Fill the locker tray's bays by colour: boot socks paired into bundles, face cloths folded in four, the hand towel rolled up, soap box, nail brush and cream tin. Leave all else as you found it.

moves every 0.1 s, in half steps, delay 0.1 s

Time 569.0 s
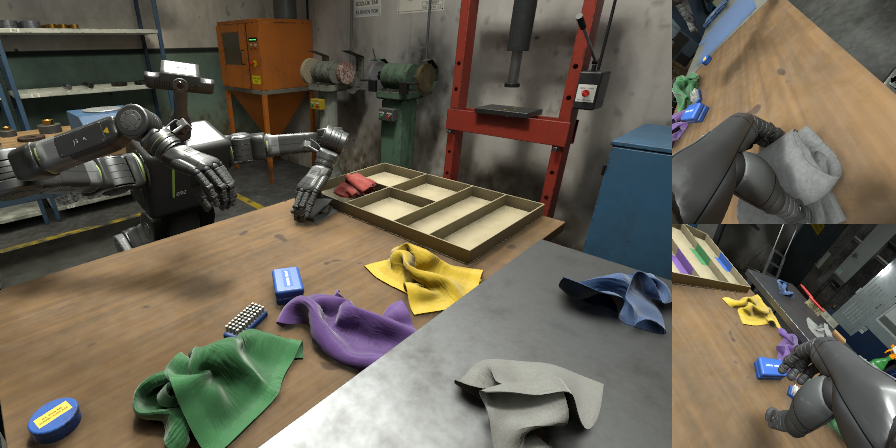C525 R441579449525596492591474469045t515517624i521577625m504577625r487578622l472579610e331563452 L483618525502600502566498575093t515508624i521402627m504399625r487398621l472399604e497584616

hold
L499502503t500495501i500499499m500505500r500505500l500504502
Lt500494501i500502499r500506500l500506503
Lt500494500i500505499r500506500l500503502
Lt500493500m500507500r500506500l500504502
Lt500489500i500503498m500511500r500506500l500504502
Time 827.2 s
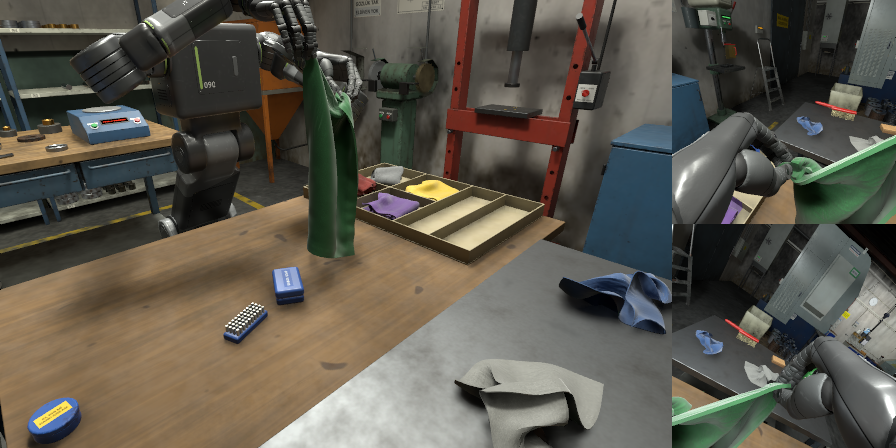C525 R491507455536589471560454434000t516543623i518558626m505555625r487550622l472553609e399512450 L509531483516570431403524502000t512457622i518442626m503444626r487451622l473449609e512546572

R507496500495504503500 L477538494483472506500
R509494499494504502500 L477536491482474505500
R506496498497504502500 L477538491480474506500
R506494498497504502500 L480538491481474508500
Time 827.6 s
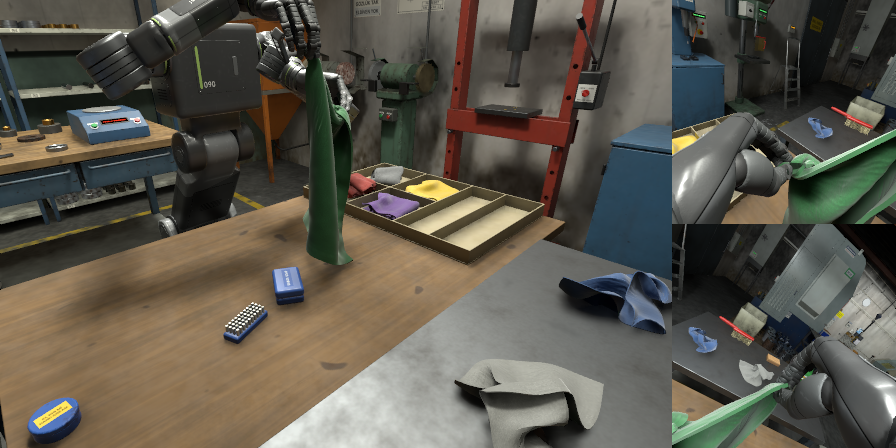C525 R493507455533588467558453434000t516543623i518558626m505555625r487550622l472553609e402511451 L504539481529560425404517477000t512457622i518442626m503444626r487451622l473449609e505553567

R504494499497504502500 L481536493483474506500
R503496501 L489522498491484504500
L496508501498494501500
hold
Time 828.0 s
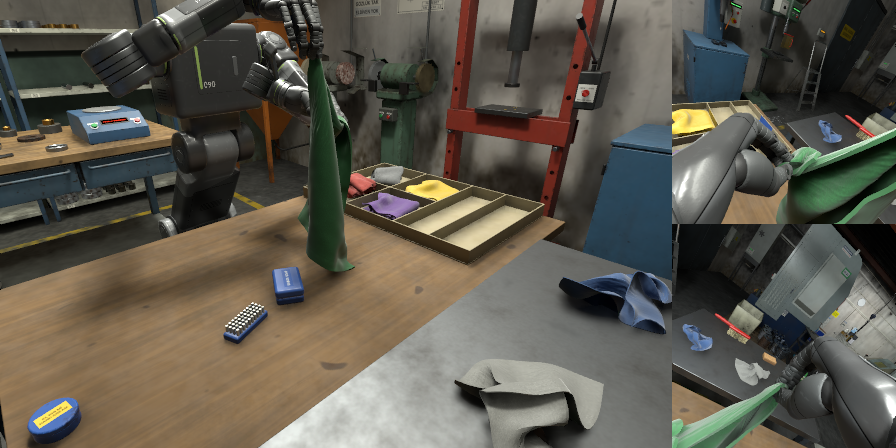C525 R494507454531588465558453433000t516543623i518558626m505555625r487550622l472553609e404510452 L501545479539552424409510460000t512457622i518442626m503444626r487451622l473449609e497558563

hold
hold
hold
hold
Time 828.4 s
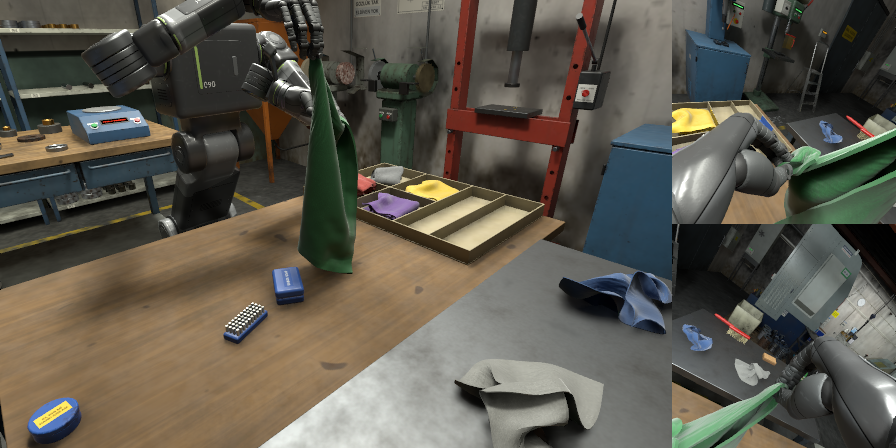C525 R494507454531588465558453433000t516543623i518558626m505555625r487550622l472553609e404510452 L501545479539552424409510459000t512457622i518442626m503444626r487451622l473449609e496558563

hold
hold
hold
hold
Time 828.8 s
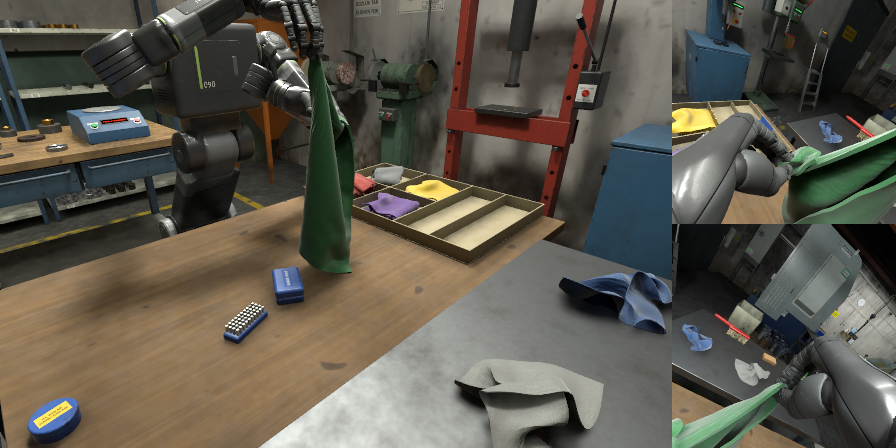C525 R494507454531588465558453433000t516543623i518558626m505555625r487550622l472553609e404510452 L501545479539552424409510459000t512457622i518442626m503444626r487451622l473449609e496558563

hold
hold
hold
hold
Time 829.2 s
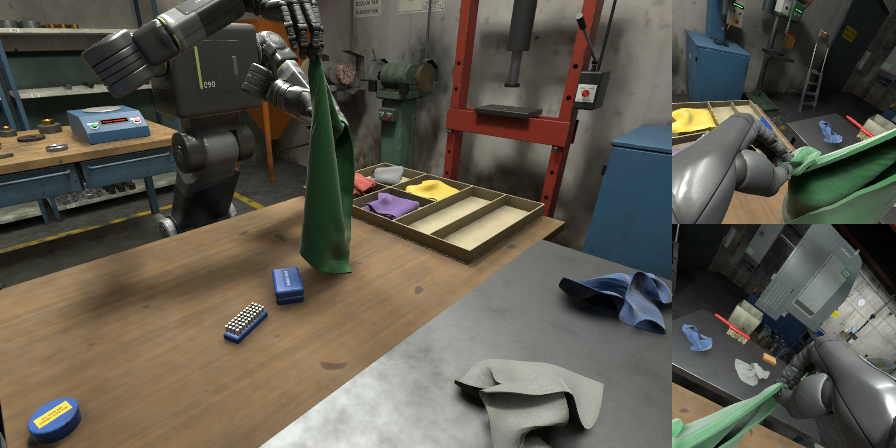C525 R494507454531588465558453433000t516543623i518558626m505555625r487550622l472553609e404510452 L501545479539552424409510459000t512457622i518442626m503444626r487451622l473449609e496558563

hold
hold
hold
hold
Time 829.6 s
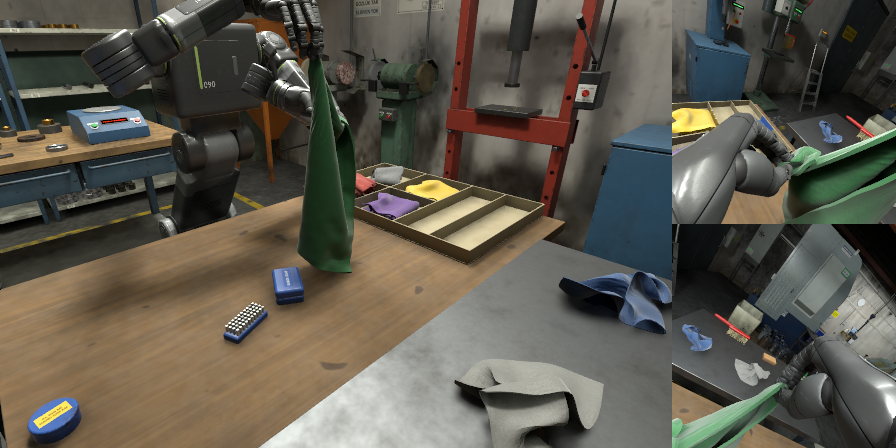C525 R494507454531588465558453433000t516543623i518558626m505555625r487550622l472553609e404510452 L501545479539552424409510459000t512457622i518442626m503444626r487451622l473449609e496558563

hold
hold
hold
hold
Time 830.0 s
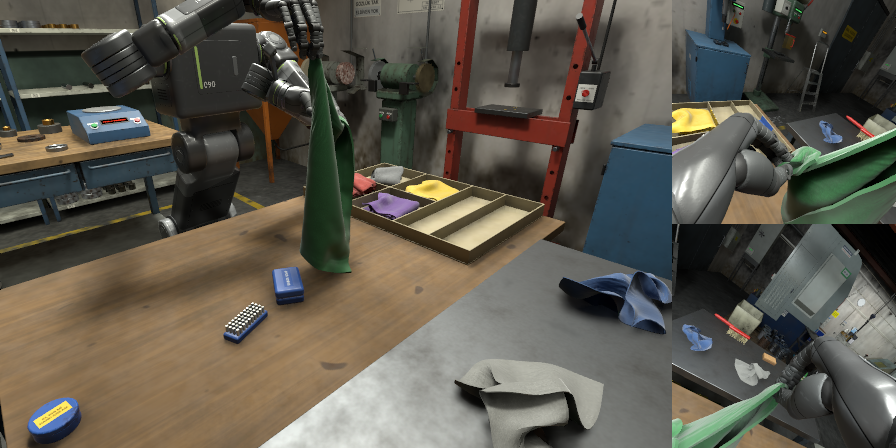C525 R494507454531588465558453433000t516543623i518558626m505555625r487550622l472553609e404510452 L501545479539552424409510459000t512457622i518442626m503444626r487451622l473449609e496558563

hold
hold
hold
L499504503t505479490i502518493m501509496r500499500l499498500
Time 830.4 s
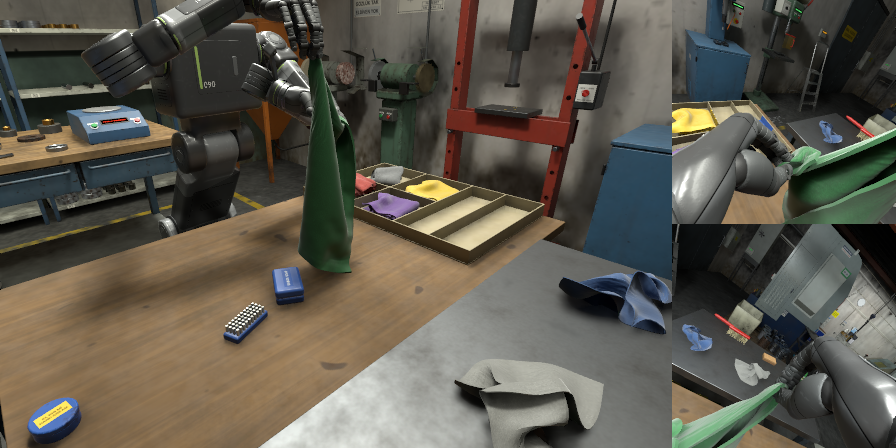C525 R494507454531588465558453433000t516543623i518558626m505555625r487550622l472553609e404510451 L501545479539552424409510459000t512457622i518442626m503444626r487451622l473449609e496558563

L498506501t504490496i502511496m501505497r500496500l499495500
L497506499t502508501i502498499m501495499r500486501l499488500
L499506498500500500500t501507502i501501499m501499499r500493500l500494500
L498506501t500512502i501495499m501493500r500493499l500493500
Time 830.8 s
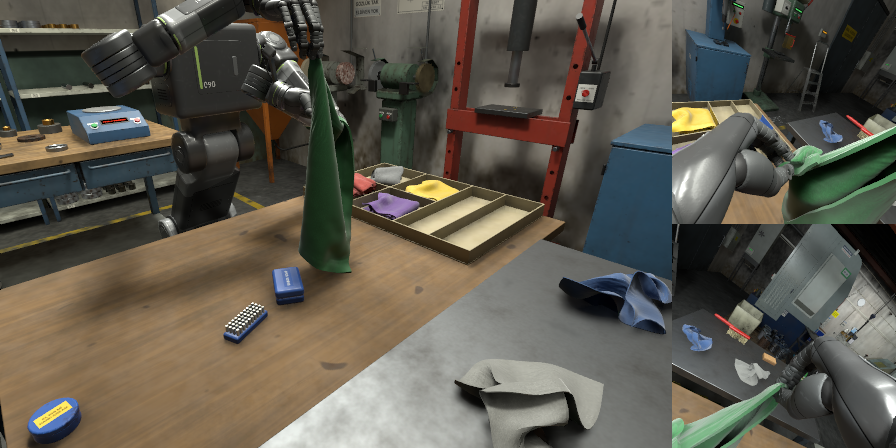C525 R494507454531588465558453433000t516543623i518558626m505555625r487550622l472553609e404510451 L500546478539552424409510459002t515459623i520441626m504443626r487446622l472444609e496559563

L495506503t500507501i501497500m500497500r500498499l501496500
L493508507500498500500t500508500i500492500m500493500r500492500l500492500
L490514514499496503500t500501500i500499500m500499500r500497500l500497500
L489516517499496503500t500505500i500494500m500494500r500493500l500493500
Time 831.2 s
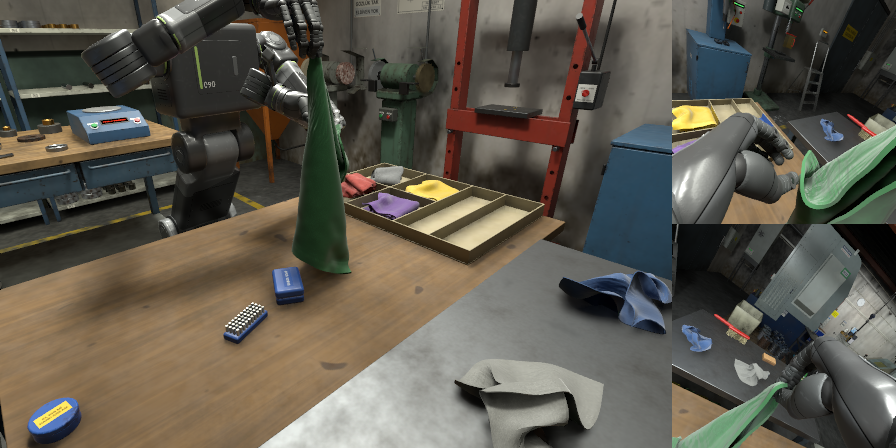C525 R494507454531588465557453433000t516543623i518558626m505555625r487550622l472553609e404510451 L500548478540552425409510459017t515469625i521437625m504437625r487438621l472436609e495560563

L488518518499496503500t500502500i500498500m500498500r500498500l500497500
L486520519498496501500t500507500i500493500m500493500r500492500l500492500e482522509
L483520518498496501500t500502500i500499500m500499500r500498500l500498500e472530511
L483520518499496503500t500506500i500494500m500494500r500494500l500494500e465534513
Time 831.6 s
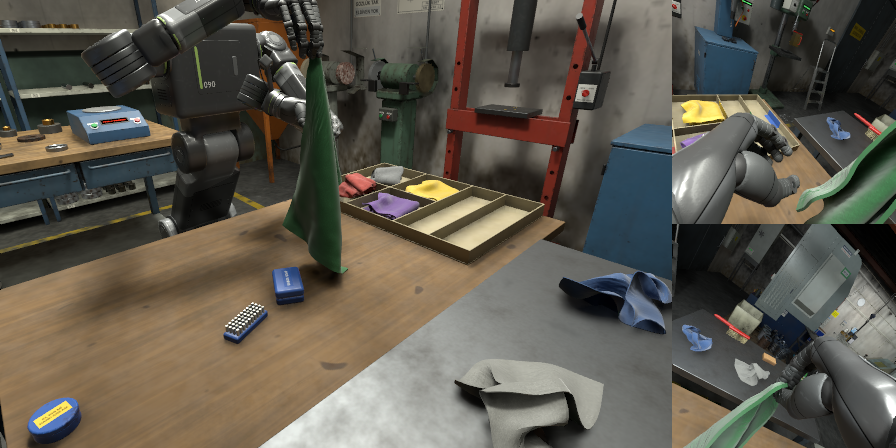C525 R494507454531588465557453433000t516543623i518558626m505555625r487550622l472553609e404510451 L497553482541552426411508456026t515474624i521433625m504432625r487432622l472430609e492563565

L486518519499496503500t500510500i500490500m500490500r500491500l500491500e469530511
L490512514498496501500t500513500i500487500m500487500r500488500l501490500e481518508
Lr500491500l501493500e492506503
Ll500495500
